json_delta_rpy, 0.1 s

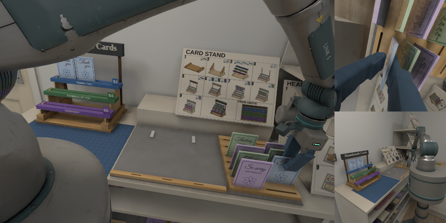R 122 -684 106, 6 -2 -100, 93 -36 6, 11. Base. Camera -216 -193 478, 86 -25 -45, -24 -97 8

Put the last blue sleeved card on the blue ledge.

{"arm": {"grip": 0.00}}
